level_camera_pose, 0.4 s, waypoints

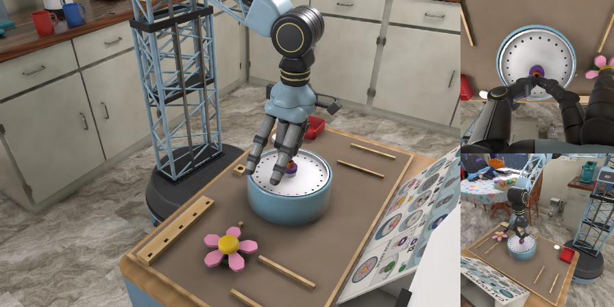R 118 509 723, -1 100 0, -59 -1 -81, 0, tips 0 -12 176, 30 119 162, 0 7 178, -30 122 159. Camera 666, -2 58 82, 100 4 0
R530627431499600500441499419000t500500500i500500500m500500500r500500500

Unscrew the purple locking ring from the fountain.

R529628431t500511495i500490507m500482491r500488510
